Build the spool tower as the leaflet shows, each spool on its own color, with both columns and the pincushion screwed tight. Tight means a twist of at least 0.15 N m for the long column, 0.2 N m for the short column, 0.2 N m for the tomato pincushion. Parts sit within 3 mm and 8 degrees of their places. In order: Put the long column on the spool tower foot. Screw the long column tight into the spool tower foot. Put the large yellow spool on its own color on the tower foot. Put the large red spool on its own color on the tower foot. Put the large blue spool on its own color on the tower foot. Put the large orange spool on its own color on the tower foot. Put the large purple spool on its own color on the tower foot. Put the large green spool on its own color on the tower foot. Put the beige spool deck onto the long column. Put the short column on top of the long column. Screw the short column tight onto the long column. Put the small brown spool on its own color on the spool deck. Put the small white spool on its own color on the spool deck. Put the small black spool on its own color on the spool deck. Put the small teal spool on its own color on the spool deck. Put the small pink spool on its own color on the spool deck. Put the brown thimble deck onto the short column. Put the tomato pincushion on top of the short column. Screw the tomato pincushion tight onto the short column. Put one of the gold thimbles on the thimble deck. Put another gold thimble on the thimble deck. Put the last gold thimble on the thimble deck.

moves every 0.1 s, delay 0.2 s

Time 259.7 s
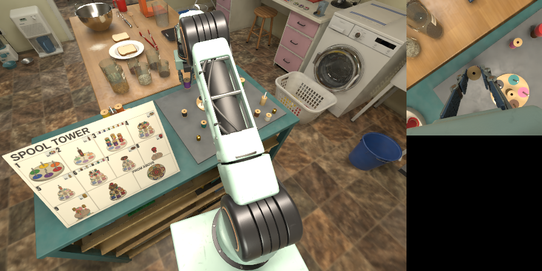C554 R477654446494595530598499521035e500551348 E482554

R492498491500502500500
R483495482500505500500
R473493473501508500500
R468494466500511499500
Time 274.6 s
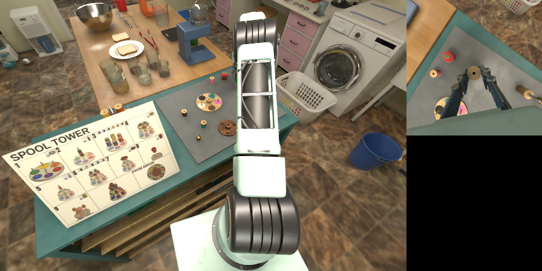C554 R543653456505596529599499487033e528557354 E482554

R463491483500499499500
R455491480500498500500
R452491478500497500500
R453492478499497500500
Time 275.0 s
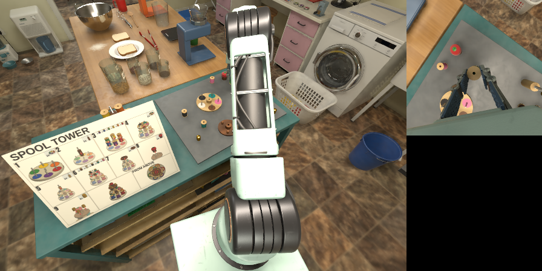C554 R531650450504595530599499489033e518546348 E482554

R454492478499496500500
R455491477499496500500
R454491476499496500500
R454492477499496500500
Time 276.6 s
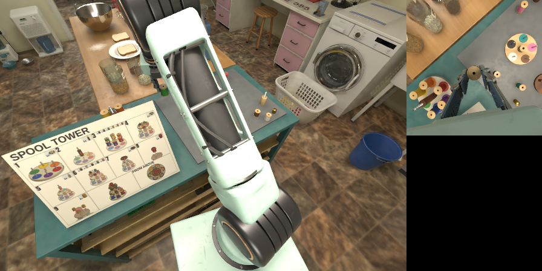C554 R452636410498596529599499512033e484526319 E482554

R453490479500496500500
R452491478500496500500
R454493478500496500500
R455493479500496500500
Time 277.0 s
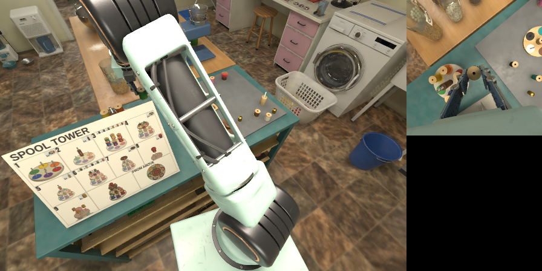C554 R429631399495596529598499519033e475527312 E482554

R453492478500496501500
R452492477500496501500
R453494477500497500500
R455498478500497500500
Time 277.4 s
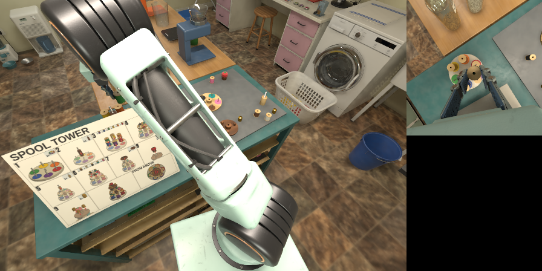C554 R411628390494596529597499524033e470530308 E482554

R461507482
R470516486
R483527493500499501500
R493536498
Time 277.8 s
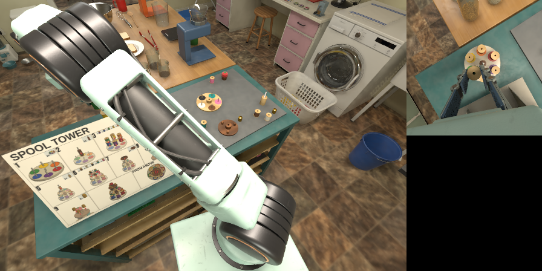C554 R392627380493596529596499528033e461537306 E482554

R499536500
R499531499
R499521499
R501514499
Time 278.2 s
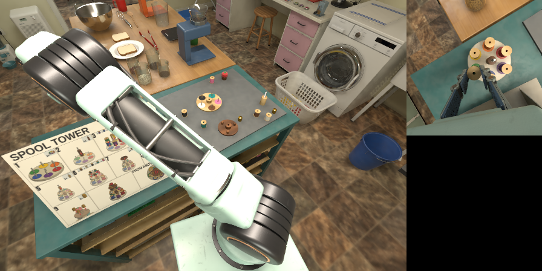C554 R387641378492596528596499528033e456544306 E482554

R501506499
hold
hold
hold
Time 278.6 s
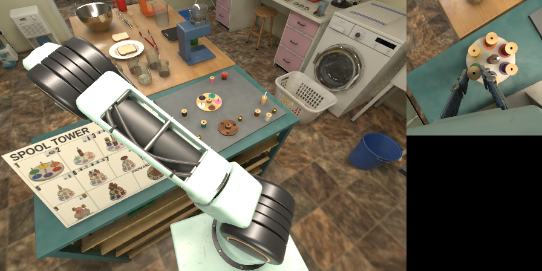C554 R387648378492595529596499529033e455546307 E482554

R500502501
R500505502
R501507501
R501509500
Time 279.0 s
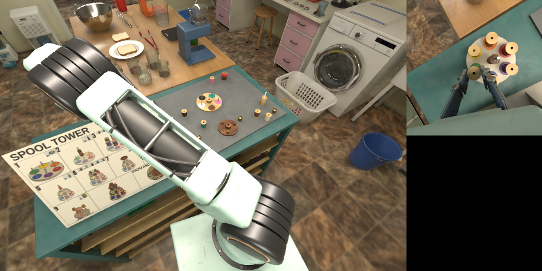C554 R387649378492595529596499529033e455547307 E482554

R501514500
R500518500
R500517500
R500514500
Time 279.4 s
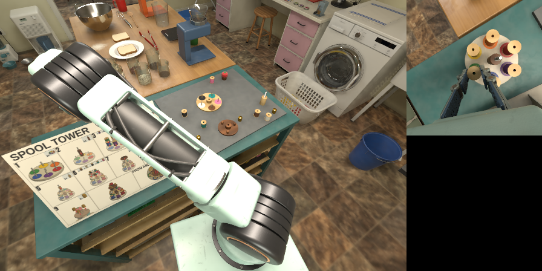C554 R387654378492596529596500529033e454549308 E482554

R500508500
hold
R501500500
hold
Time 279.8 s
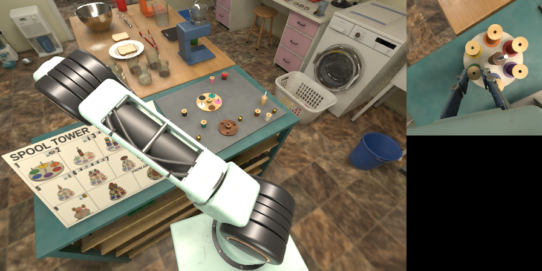C554 R387659378492595529596500529033e453552308 E482554

R500500500500500499514
R500499500500500499511
R500497500
R500491500
R500485500
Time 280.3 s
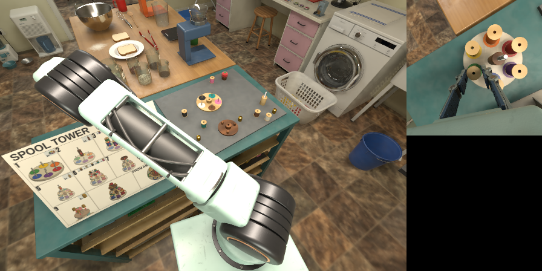C554 R387659378493596529596499529043e453552308 E482554

R500478500
R501473500
R505464503500501500500
R511459507500501500503
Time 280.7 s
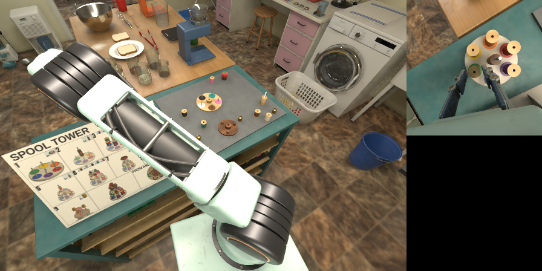C554 R387651378492595529596499529044e454549308 E482554

R522462515499502500503e515479501
R533470522498503500503
R541482527498503499495
R545492528498504499500
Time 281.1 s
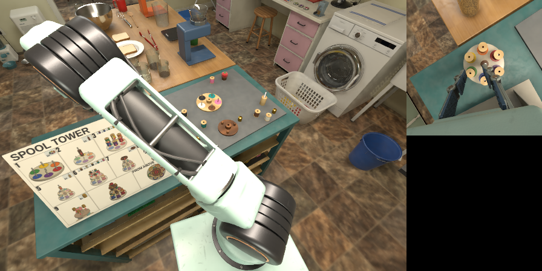C554 R394635383493596528596499526047e459540307 E482554

R546502528499504499500
R546507528499504499500
R545509527498504500500
R545510526498505500500
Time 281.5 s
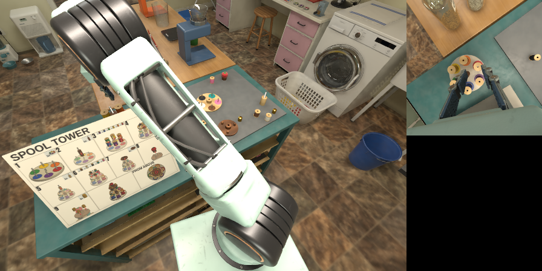C554 R416633397496596526598499520042e470534314 E482554

R547511525499505499500
R547512523499504499500
R548512520498504500500
R551511519498504500500
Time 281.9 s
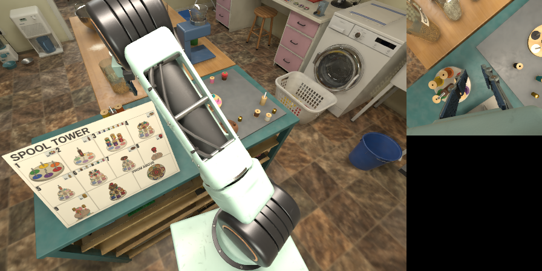C554 R434637407497597524599499514042e475534320 E482554

R551510517499504500500
R551509514499505500500
R549509512499505500500
R550510512498504499500
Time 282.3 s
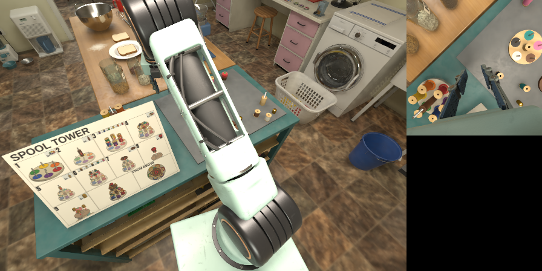C554 R456642416498598522600500508042e484533327 E482554

R552510511498504499500
R552510509499504500500
R552509508499504500500
R554510509499503500500
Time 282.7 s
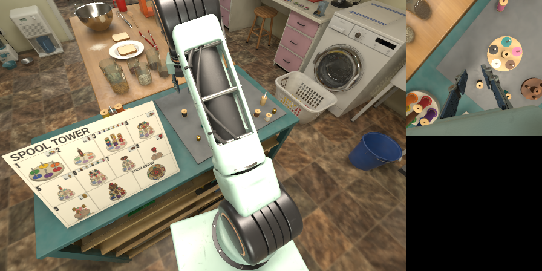C554 R478646421500598519600500502042e493533333 E482554

R549513509499502500500
R542515508
R527515505500501499500
R514515502
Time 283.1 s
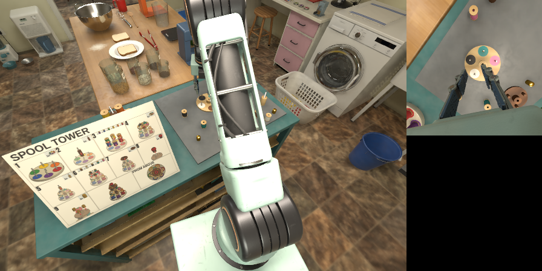C554 R500651425500598518600500498042e504535338 E482554

R504509501
hold
hold
hold
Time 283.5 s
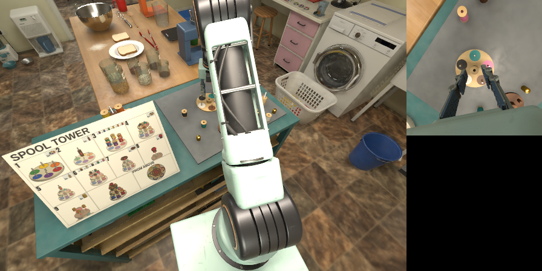C554 R506656426501598518600499497042e507538342 E482554

R500508498
R499517497
R499520498
R500517500500500500479
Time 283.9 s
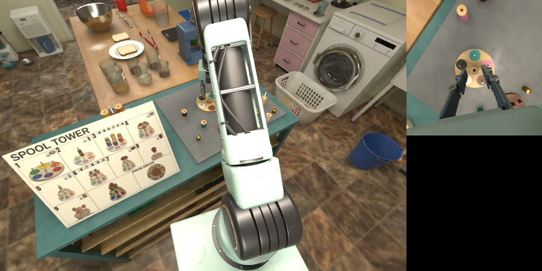C554 R506659426502598518600499497042e507538342 E482554

R501511500
R501505500
hold
R500501500
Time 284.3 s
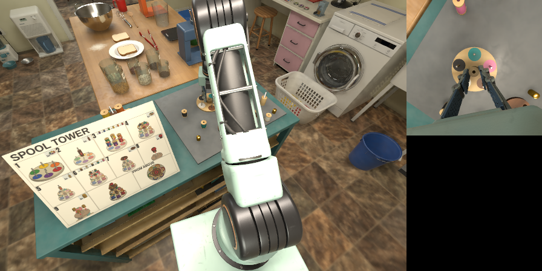C554 R506665426501598518600499497026e507542344 E482554

hold
R500500500
R500494500
R499486500
R496477499500499500500
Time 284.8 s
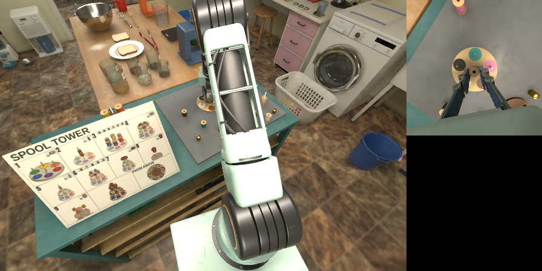C554 R506665425501598518600499497026e507542344 E482554

R493474497
R492479497500499500500
R492485498500499500500
R495492499500499500500
